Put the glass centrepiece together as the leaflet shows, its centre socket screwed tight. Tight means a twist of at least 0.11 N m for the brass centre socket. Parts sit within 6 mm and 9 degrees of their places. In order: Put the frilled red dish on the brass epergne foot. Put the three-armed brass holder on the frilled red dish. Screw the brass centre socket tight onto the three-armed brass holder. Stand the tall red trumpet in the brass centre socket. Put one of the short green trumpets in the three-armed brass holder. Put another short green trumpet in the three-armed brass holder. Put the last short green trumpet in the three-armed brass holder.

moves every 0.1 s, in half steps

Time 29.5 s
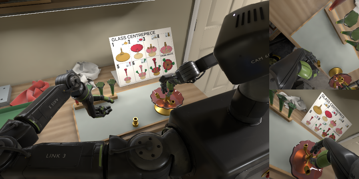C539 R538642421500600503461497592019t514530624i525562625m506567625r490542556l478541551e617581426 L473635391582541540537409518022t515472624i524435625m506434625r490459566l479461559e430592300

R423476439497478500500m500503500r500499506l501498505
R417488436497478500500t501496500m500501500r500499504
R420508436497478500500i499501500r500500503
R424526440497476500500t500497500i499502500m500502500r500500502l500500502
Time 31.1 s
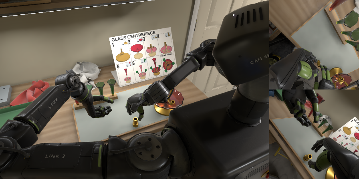C539 R501652393500600500430500572038t515520624i524573625m506573625r490540566l479539559e579588421 L473635391582541540536409518022t515472624i524435625m506434625r490459566l479461559e430592301

R503522500
R506542500t500506500i500494500m500494500
R506542500t500512500i500488500m500488500
R503530500t500511500i500487500m500488500
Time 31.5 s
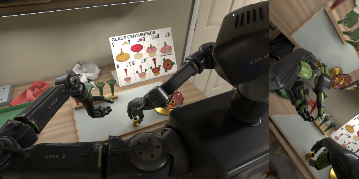C539 R501659393501600500431500572021t515528624i524565626m506565625r490540566l479539559e578591421 L473635391582541540536409518022t515472624i524435625m506434625r490459566l479461559e430592301

R501518499t500506500i500494500m500495500
Rt500503500m500495500
Rt500499500i500497499m500499500
R501504499t501506498i499493498m500496498r500500499l500500499
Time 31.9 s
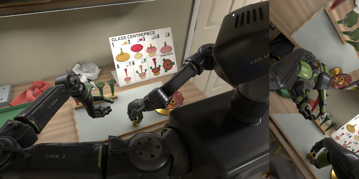C539 R501660393500600500431500572015t515531625i524562626m506561626r490540566l479539559e578593421 L473635391582541540536409518022t515472624i524435625m506434625r490459566l479461559e430592301

Rt502514495i498491497m500494496r500500497l500500497
Rt502513496m500495498
Rt501513496m500495498r500500497l501500497
Ri499492498r500500497
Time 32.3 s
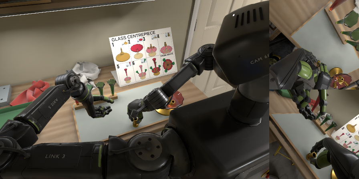C539 R501661393500600500430500572012t515532624i523560625m506560625r490540562l479539556e578593421 L473635391582541540536409518022t515472624i524435625m506434625r490459566l479461559e430592301

Rl501501498
R503498500r500500497l500500498
R503482500
R501464499r500501497l500500498
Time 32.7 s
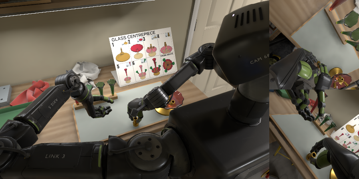C539 R501658393500600500430500572012t515532624i524560626m506560625r490540559l479539554e578592421 L473635391582541540536409518022t515472624i524435625m506434625r490459566l479461559e430592301

R503450497
R503446497t502513496m500494498l500501498
R504446498t502515495i498491497m500493498r500501499
R504452498t502517494i498490496m499492497l500501499
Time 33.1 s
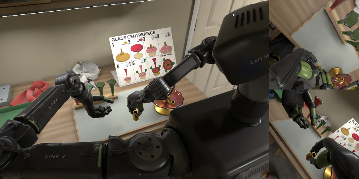C539 R501646393500600500431500572012t515532624i524560626m506559625r490541557l479540551e579585421 L473635391582541540536409518022t515472624i524435625m506434625r490459566l479461559e430592301

R504472498t502518494i498489496r499501499l500501499
Rr499501499
Rl500501500
hold
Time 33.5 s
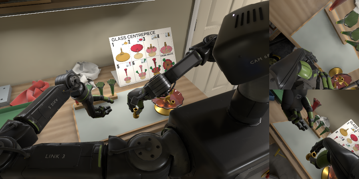C539 R501644393500600500430500572011t515533624i524559625m505559625r490542556l478542551e580583421 L473635391582541540536409518022t515472624i524435625m506434625r490459566l479461559e430592301

hold
R501500499
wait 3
R529492519501488501500
R555484541501476501500
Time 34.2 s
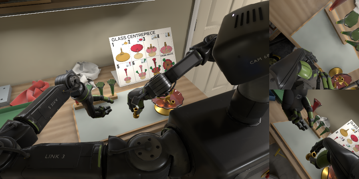C539 R503644394500600500428500569011t515533624i524559625m505559625r490542556l478542551e583582422 L473635391582540540536409518022t515472624i524435625m506434625r490459566l479461559e430592301

R571478556499468501500
R576476560497464500500
R577474558500464500500
R575474554500464500500
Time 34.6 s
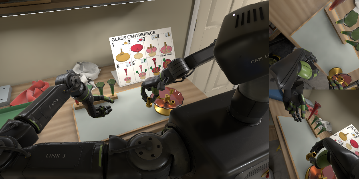C539 R517639405500600500415500552011t516533624i524559625m505559625r490542556l478542551e610580426 L473635391582541540536409518022t515472624i524435625m506434625r490459566l479461559e430592301

R575474554500464500500
R576474557500464500500t500517494r500501499
R573476554500464500500
R564480546500468500500e571502476
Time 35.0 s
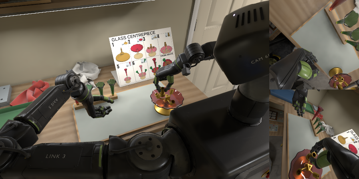C539 R533633418500600500404500528011t515533624i524559625m505559625r490543556l478542551e634580422 L473635391582541540536409518022t515472624i524435625m506434625r490459566l479461559e430592300

R543500530500478500500e545504484
R520520513501490499500
R506520503
R503508500
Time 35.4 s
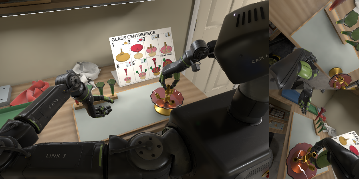C539 R540634424500600500401500514011t515533624i524559625m505559625r490543556l478542551e640581420 L473635391582541540536409518022t515472624i524435625m506434625r490459566l479461559e430592300

R501502499
hold
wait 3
R501504499
R501510499
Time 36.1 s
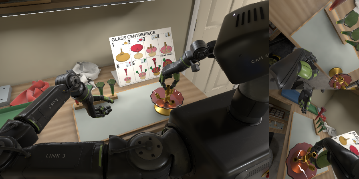C539 R540635424500600500401500514011t515533624i524559625m505559625r490543556l478542551e640581420 L473635391582541540536409518022t515472624i524435625m506434625r490459566l479461559e430592300

R503512497
R503508497
R503506500
R501508499
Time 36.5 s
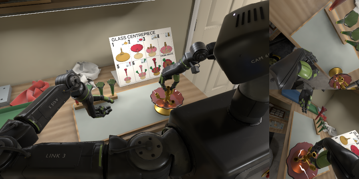C539 R540637424500600500401500514011t515533624i524559625m505559625r490543556l478542551e640582421 L473635391582541540536409518022t515472624i524435625m506434625r490459566l479461559e430592300

R501508499
R501506499
R501508499
R501510499
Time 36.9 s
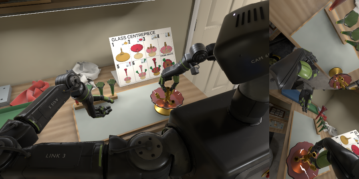C539 R540638424500600500401500515011t515533624i524559625m505559625r490543556l478542551e640583421 L473635391582541540536409518022t515472624i524435625m506434625r490459566l479461559e430592300

hold
hold
hold
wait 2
R501504499500530500500
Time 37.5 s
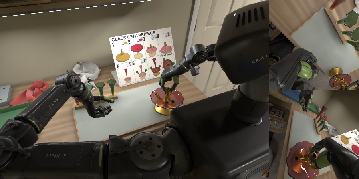C539 R540639424500600500402500517010t514532624i524558625m505559625r490543556l478542551e640583421 L473635391582541540537409518022t515472624i524435625m506434625r490459566l479461559e430592301

R503504497500562500500e492500503
R503504497500578500500
R501504499500586500500
R501504499500592500500
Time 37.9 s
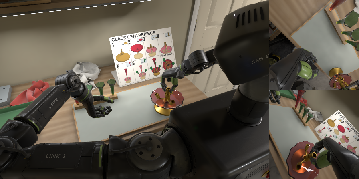C539 R540639424500600500428500569010t513533624i524558625m505559625r490543556l478542551e635583422 L473635391582541540536409518022t515472624i524435625m506434625r490459566l479461559e430592300

R503504500500600500500
R503504500501608499500t503518494i498492497m501491496
R504504498501610499500e386488514
R504504498499612499500e383464500
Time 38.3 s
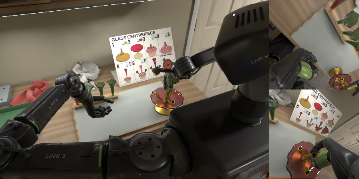C539 R540639424499600500500500600011t514533624i524558625m506560625r490543556l478542551e615581426 L473635391582541540536409518022t515472624i524435625m506434625r490459566l479461559e430592301

R503504497499610499500e388432485
R504504496500612497500e393418471
R506504497500612497500e408430466
R506504497499612499500e430470476
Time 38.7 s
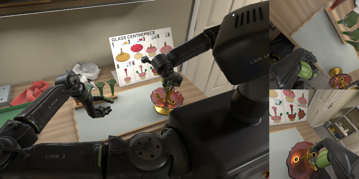C539 R540639424500600500575500567011t514533624i524558625m507560625r490543556l478542551e593567421 L473635391582541540536409518022t515472624i524435625m506434625r490459566l479461559e430592301

R506504497500610500500e453520495
R504504496500608500500
R504504496499610499500
R504504496499610501500
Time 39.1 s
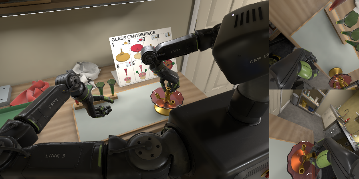C539 R540639424500600500599500490011t515533624i524558625m507559625r490543556l478542551e586572421 L473635391582541540536409518022t515472624i524435625m506434625r490459566l479461559e430592301

R503504494499610501500
R503504494499608501500
R503504494499610501500
R503504494499610501500e550508514
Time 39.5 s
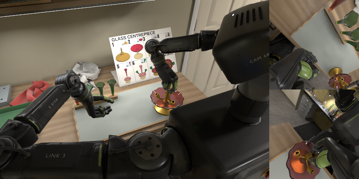C539 R540639424500600500559500420011t515532624i524558625m507558625r490543556l478542551e590577423 L473635391582541540536409518022t515472624i524435625m506434625r490459566l479461559e430592300

R503504494499610501500
R501504496500608503500t502518494m499493497
R501504496500610503500
R501504496499610501500
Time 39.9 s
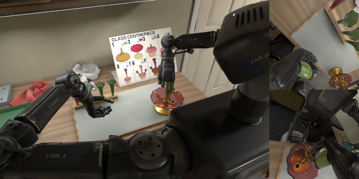C539 R540639424500600500482500402011t516532624i524558625m506558624r490543556l478542551e607576426 L473635391582541540536409518022t515472624i524435625m506434625r490459566l479461559e430592300

R501504496499610501500e593480491
R501504496501612501500
R503504497501610501500
R501506499500604503500t501517495i498493498m500495498
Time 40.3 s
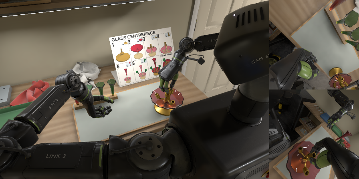C539 R540639424501600500415501447011t515532624i524558625m506558624r490543556l478542551e626570422 L473635391582541540536409518022t515472624i524435625m506434625r490459566l479461559e430592300

R500506497500536503500t501507498i499497499m500498499
R501506496501448501500t500499500i500501500m500501500
R501506496500400500500t500497500i500503500m500503500
R501506496500388500500t500496500i500505500m500505500
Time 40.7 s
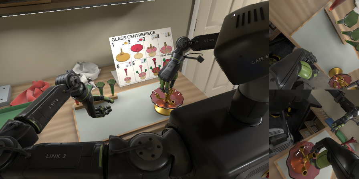C539 R540640424501600500439500420016t515529624i524560625m505561625r490543556l478542551e623573424 L473635391582541540536409518022t515472624i524435625m506434625r490459566l479461559e430592301

R501502496499386501500t500491500i500511500m500511500r500499504l501498502
R501500496500386500500t500491500i500509500l501498503e398512506
R503500497501386501500t500496500m501506501r500498507l501498506
R504502498501388501500t500501500
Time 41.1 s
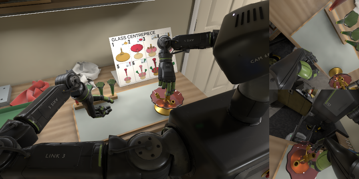C539 R540639423499600500518500402034t515521624i524570625m506571625r490541562l479539556e603577426 L473635391582541540536409518022t515472624i524435625m506434625r490459566l479461559e430592300

R504504498500388500500r500501503l500499503
R503502500501388499500r500500502l500500502
R503500500501388499500r500500502l500500502e443482482
R503500500500388500500r500499502e454462479
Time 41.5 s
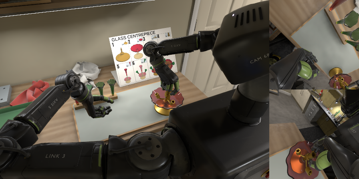C539 R540640423500600500585500448032t516523624i524570625m506571625r490541565l478539559e589576423 L473635391582541540536409518022t515472624i524435625m506434625r490459566l479461559e430592300

R503500500500388500500
R503500500500388500500e488464486
R503500500500390500500
R503500500503390500500
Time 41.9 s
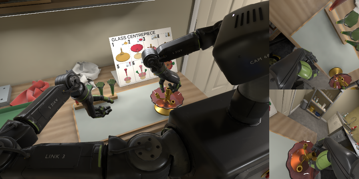C539 R540640424500600500596500529032t516523624i524570625m506571625r490540566l478539559e586568420 L473635391582541540536409518022t515472624i524435625m506434625r490459566l479461559e430592300

R503500500501392501500
R503500500500392500500
R501502499500390500500
R501502499500392500500
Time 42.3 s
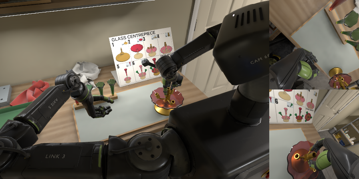C539 R540640424500600500543500590032t516523624i524570625m506571625r490540566l478539559e595564421 L473635391582541540536409518022t515472624i524435625m506434625r490459566l479461559e430592301

R504502498500392500500
R504500498500392500500
R501500499500392500500
R503502500500392503500t499503500i500497500m500496500
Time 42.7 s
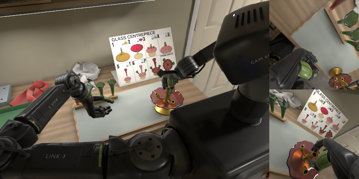C539 R540639424501600500464500593032t516523624i524570625m506571625r490540566l478539559e615564422 L473635391582541540536409518022t515472624i524435625m506434625r490459566l479461559e430592301

R503502500500398503500t499504500i500496500m500495500
R503502500499406501500t500504500i500496500m500495500e581506483
R503502500500416500500t500504500i500496500m500495500e552484480
R503500500499430501500t500504500i500496500m500495500e531478482
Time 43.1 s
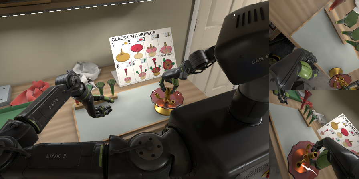C539 R541640423501600500416501555022t515528624i524565625m506565626r490540566l478539559e632565419 L473635391582541540536409518022t515472624i524435625m506434625r490459566l479461559e430592300

R501500501499440501500t500504500i500496500m500494500
R501500501499444501500t500504500i500496500m500500499
R503500500500456503500t500504500i500496500m500501499
R501502499500478503500t500499500i500496500
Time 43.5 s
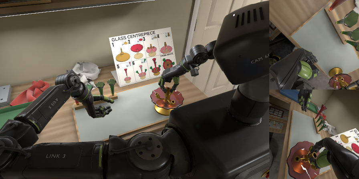C539 R541639424500600500401500515015t515531625i524560625m506564625r490540566l478539559e635565418 L473635391582541540536409518022t515472624i524435625m506434625r490459566l479461559e430592300

Rt500498500i500495500
Rt500506498i499498499m500498499
Rt501514496i499496498m500494498r500500498l501501498
R503502500501514499500t501510498i499498499m500496499r500500497e501506501
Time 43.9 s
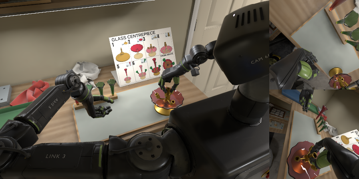C539 R541640424500600500401500516013t515532624i524558625m507562625r490541565l479539558e636565418 L473635391582541540536409518022t515472624i524435625m506434625r490459566l479461559e430592300

R503502500501536499500r500500497l501500497e502516504
R501502499500552500500i499496499r500500497l500500498e500526508
R501502499500560500500t501509497i499495498m499495498r500500497l500500498e492526512
R501502499500572500500r500500497l500500498
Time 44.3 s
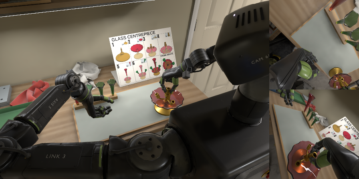C539 R541640424500600500415500553012t515533624i524559625m506562625r490540561l479540555e636570420 L473635391582541540536409518022t515472624i524435625m506434625r490459566l479461559e430592301

R501502499500584500500t501510497r500500497l500501498
R501502499500596500500t501511497i499494498m500495498l500501498
R503502500500604500500i499493498m500494498r500501497l500501498e401482515
R503502500500608500500l500501498
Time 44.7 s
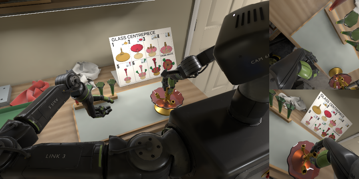C539 R540640424500600499462500593012t515534624i524559625m506562625r490541558l478541553e620569423 L473635391582541540536409518022t515472624i524435625m506434625r490459566l479461559e430592301

R503502500501610499500l500501498
R504502498501610499500i498494498m500495498r500501499e398496498
R504502498501610499500e403484486
R506500500500610500500
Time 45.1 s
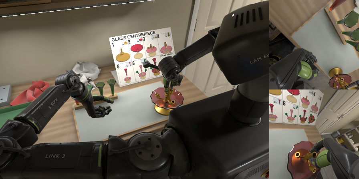C539 R540640424500600500552500585012t516533624i524559625m506562625r490542556l478542551e598567422 L473635391582541540536409518022t515472624i524435625m506434625r490459566l479461559e430592301

R506500497500610500500t500511497r499501499
R506502497499610499500
R506502497499610499500
R506500497500608500500
